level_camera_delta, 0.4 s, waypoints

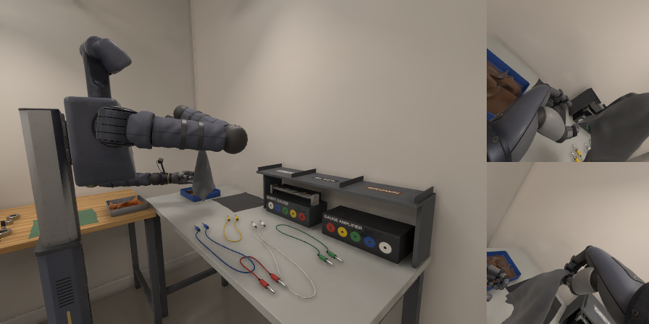R -185 59 1125, 20 87 46, 34 -50 80, 0, tips 15 45 122, 21 56 125, 5 55 125, -12 51 122, -28 53 109. L -270 258 1215, 84 0 -54, -54 0 -84, 40, tips 15 -19 125, 21 -74 126, 4 -75 125, -12 -75 122, -28 -77 109. Base. Camera 432, 0 15 99, 100 2 0

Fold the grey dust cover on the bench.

R500500500t501509496i500492497m500496498r500500500l500500500 L517500479500490500500t500500500i500501500m500500500r500500500l500500500 B500500500
